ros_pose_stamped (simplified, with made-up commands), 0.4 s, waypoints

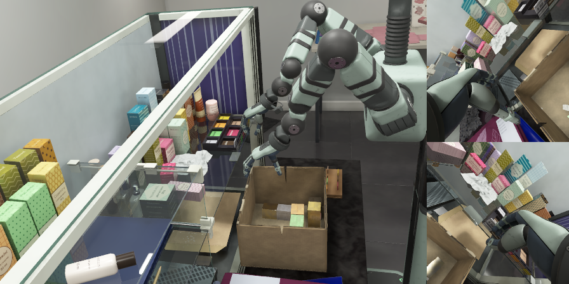R 515 -18 380, 9 4 -100, 99 6 9, 17, tips 13 25 104, 17 54 105, 4 54 106, -10 55 102. L 436 226 368, 1 0 -100, -100 -1 -1, 81, tips 13 10 103, 18 -89 104, 3 -89 105, -11 -90 102. Base. Camera 221 1354 1093, 27 -84 -46, -96 -25 -11
right_pose: {position: {x: 0.5152, y: -0.0183, z: 0.3804}, orientation: {x: 0.684, y: 0.728, z: 0.044, w: 0.020}}
right_gripper: {position: 0.0167}
right_thumb: {thumb_x: 0.0127, thumb_y: 0.0246, thumb_z: 0.1044}
right_index: {index_x: 0.0173, index_y: 0.0537, index_z: 0.1051}
right_middle: {middle_x: 0.0037, middle_y: 0.0540, middle_z: 0.1056}
right_ring: {ring_x: -0.0105, ring_y: 0.0545, ring_z: 0.1024}
left_pose: {position: {x: 0.4359, y: 0.2258, z: 0.3682}, orientation: {x: -0.710, y: 0.704, z: -0.001, w: 0.004}}
left_gripper: {position: 0.0806}
left_thumb: {thumb_x: 0.0126, thumb_y: 0.0103, thumb_z: 0.1033}
left_index: {index_x: 0.0178, index_y: -0.0890, index_z: 0.1043}
left_middle: {middle_x: 0.0034, middle_y: -0.0895, middle_z: 0.1053}
left_ring: {ring_x: -0.0106, ring_y: -0.0901, ring_z: 0.1021}
base: {forward: 0.0000, left: 0.0000, turn_left: 0.000}

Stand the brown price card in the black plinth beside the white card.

right_pose: {position: {x: 0.4656, y: -0.0668, z: 0.3439}, orientation: {x: 0.691, y: 0.722, z: 0.031, w: 0.012}}
right_gripper: {position: 0.0169}
right_thumb: {thumb_x: 0.0129, thumb_y: 0.0238, thumb_z: 0.1044}
right_index: {index_x: 0.0173, index_y: 0.0536, index_z: 0.1051}
right_middle: {middle_x: 0.0037, middle_y: 0.0543, middle_z: 0.1051}
right_ring: {ring_x: -0.0104, ring_y: 0.0546, ring_z: 0.1023}
left_pose: {position: {x: 0.4364, y: 0.2258, z: 0.3680}, orientation: {x: -0.710, y: 0.704, z: -0.001, w: 0.004}}
base: {forward: 0.0002, left: -0.0002, turn_left: 0.000}
